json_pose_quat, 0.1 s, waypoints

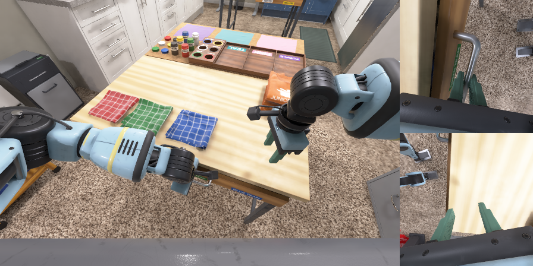R 438 -204 873, 0 0 -100, 100 0 0, 48. L 417 36 704, 20 -7 -98, -92 34 -22, 12. Base. Head 0 53. Camera 200 0 1270, 61 0 -80, 0 -100 0
{"right": {"position": [0.438, -0.204, 0.873], "rotation": [0.001, -0.708, -0.706, 0.000], "gripper": 0.048}, "left": {"position": [0.417, 0.036, 0.704], "rotation": [0.062, -0.568, 0.816, -0.089], "gripper": 0.012}, "base": [0.000, 0.000, 0.000], "head": [0.000, 0.921]}

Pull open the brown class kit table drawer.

{"right": {"position": [0.437, -0.204, 0.873], "rotation": [0.001, -0.711, -0.703, -0.002]}, "left": {"position": [0.413, 0.036, 0.702], "rotation": [0.060, -0.567, 0.817, -0.087], "gripper": 0.006}, "base": [0.000, 0.000, 0.001], "head": [0.000, 0.925]}
